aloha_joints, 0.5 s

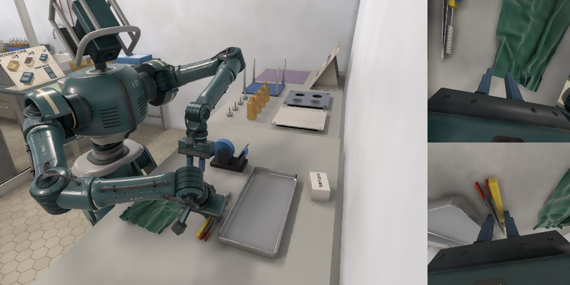R joints 76 24 -75 67 100 -81 -65, 548 -59 898, -12 46 -88, -97 -26 0, 23. L joints 109 29 -113 115 -82 56 6, 398 36 917, 7 -24 -97, -96 -26 0, 28. Torso joints 354. Base. Camera 933 -485 1440, -57 67 -48, 77 63 -5
[1.904, 0.508, -1.980, 2.001, -1.430, 0.984, 0.112, 0.25, 1.334, 0.416, -1.304, 1.167, 1.753, -1.421, -1.143, 0.21, 0.354, 0.000, 0.000, 0.000]

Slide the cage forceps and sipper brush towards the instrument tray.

[1.904, 0.508, -1.980, 2.001, -1.430, 0.984, 0.112, 0.25, 1.332, 0.417, -1.304, 1.173, 1.751, -1.419, -1.139, 0.12, 0.354, 0.000, 0.000, 0.000]
